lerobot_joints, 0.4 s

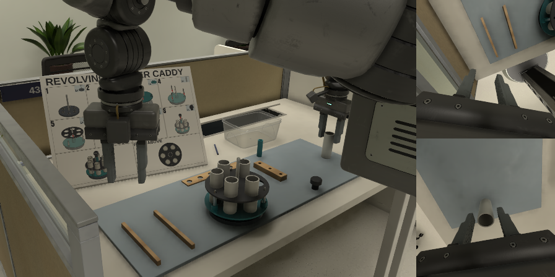R joints 93 59 -122 105 -61 -6 54, 441 -441 830, 0 -1 -100, 99 -17 0, 46. L joints 108 39 -117 122 -69 4 125, 450 270 956, 0 0 -100, -71 -71 0, 40. Torso joints 753. Base. Camera -41 581 1268, 64 -66 -39, -71 -70 3
{"right_j1.pos": 92.7, "right_j2.pos": 59.2, "right_j3.pos": -122.1, "right_j4.pos": 104.9, "right_j5.pos": -60.9, "right_j6.pos": -6.3, "right_j7.pos": 53.6, "right_grip.pos": 42, "left_j1.pos": 108.0, "left_j2.pos": 39.1, "left_j3.pos": -117.3, "left_j4.pos": 121.5, "left_j5.pos": -69.3, "left_j6.pos": 3.7, "left_j7.pos": 124.8, "left_grip.pos": 36, "t1.pos": 753.1, "forward.pos": 0.0, "left.pos": 0.0, "turn_left.pos": 0.0}

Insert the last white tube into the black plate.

{"right_j1.pos": 92.7, "right_j2.pos": 59.4, "right_j3.pos": -122.0, "right_j4.pos": 104.7, "right_j5.pos": -60.8, "right_j6.pos": -5.7, "right_j7.pos": 53.1, "right_grip.pos": 22, "left_j1.pos": 108.0, "left_j2.pos": 39.1, "left_j3.pos": -117.3, "left_j4.pos": 121.5, "left_j5.pos": -69.3, "left_j6.pos": 3.7, "left_j7.pos": 124.8, "left_grip.pos": 36, "t1.pos": 753.1, "forward.pos": 0.0, "left.pos": 0.0, "turn_left.pos": 0.0}
